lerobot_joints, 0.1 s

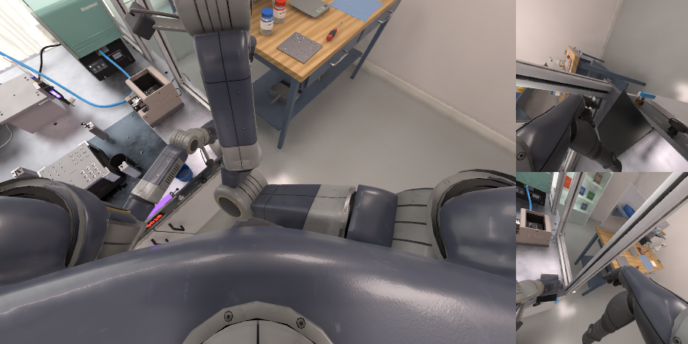R joints -66 64 23 99 -56 -115 5, 425 54 403, 0 0 -100, 100 0 0, 96, tips 15 -12 123, 21 106 124, 4 106 125, -13 107 122, -28 104 102. L joints 72 29 -96 90 29 -41 -41, 515 180 39, 40 26 -88, -57 82 -1, 72, tips 15 12 123, 15 -105 124, 6 -44 74, -10 -40 66, -21 -39 60. Torso joints 667. Camera 89 1 702, 36 -1 -93, -2 -100 0
{"right_j1.pos": -65.9, "right_j2.pos": 64.0, "right_j3.pos": 23.2, "right_j4.pos": 99.0, "right_j5.pos": -55.7, "right_j6.pos": -115.4, "right_j7.pos": 4.7, "right_grip.pos": 100, "right_thumb_x.pos": 14.9, "right_thumb_y.pos": -12.0, "right_thumb_z.pos": 123.1, "right_index_x.pos": 21.1, "right_index_y.pos": 105.6, "right_index_z.pos": 124.2, "right_middle_x.pos": 3.9, "right_middle_y.pos": 106.3, "right_middle_z.pos": 125.3, "right_ring_x.pos": -12.6, "right_ring_y.pos": 106.7, "right_ring_z.pos": 121.6, "right_little_x.pos": -28.2, "right_little_y.pos": 104.3, "right_little_z.pos": 102.2, "left_j1.pos": 72.1, "left_j2.pos": 28.8, "left_j3.pos": -96.4, "left_j4.pos": 90.4, "left_j5.pos": 28.5, "left_j6.pos": -41.2, "left_j7.pos": -41.2, "left_grip.pos": 75, "left_thumb_x.pos": 15.2, "left_thumb_y.pos": 12.2, "left_thumb_z.pos": 123.0, "left_index_x.pos": 14.8, "left_index_y.pos": -105.1, "left_index_z.pos": 123.5, "left_middle_x.pos": 6.4, "left_middle_y.pos": -43.6, "left_middle_z.pos": 73.9, "left_ring_x.pos": -9.8, "left_ring_y.pos": -40.2, "left_ring_z.pos": 65.9, "left_little_x.pos": -21.4, "left_little_y.pos": -39.4, "left_little_z.pos": 59.9, "t1.pos": 666.7}

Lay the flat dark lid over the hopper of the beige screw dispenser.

{"right_j1.pos": -65.9, "right_j2.pos": 64.0, "right_j3.pos": 23.2, "right_j4.pos": 99.0, "right_j5.pos": -55.7, "right_j6.pos": -115.4, "right_j7.pos": 4.7, "right_grip.pos": 100, "right_thumb_x.pos": 14.9, "right_thumb_y.pos": -12.0, "right_thumb_z.pos": 123.1, "right_index_x.pos": 21.1, "right_index_y.pos": 105.6, "right_index_z.pos": 124.3, "right_middle_x.pos": 3.9, "right_middle_y.pos": 106.3, "right_middle_z.pos": 125.3, "right_ring_x.pos": -12.6, "right_ring_y.pos": 106.7, "right_ring_z.pos": 121.6, "right_little_x.pos": -28.2, "right_little_y.pos": 104.3, "right_little_z.pos": 102.2, "left_j1.pos": 72.7, "left_j2.pos": 27.8, "left_j3.pos": -97.7, "left_j4.pos": 87.6, "left_j5.pos": 28.4, "left_j6.pos": -38.2, "left_j7.pos": -42.3, "left_grip.pos": 75, "left_thumb_x.pos": 15.1, "left_thumb_y.pos": 12.4, "left_thumb_z.pos": 123.4, "left_index_x.pos": 14.8, "left_index_y.pos": -105.3, "left_index_z.pos": 123.5, "left_middle_x.pos": 6.3, "left_middle_y.pos": -43.7, "left_middle_z.pos": 73.3, "left_ring_x.pos": -9.9, "left_ring_y.pos": -40.2, "left_ring_z.pos": 65.7, "left_little_x.pos": -21.2, "left_little_y.pos": -39.4, "left_little_z.pos": 60.1, "t1.pos": 666.8}
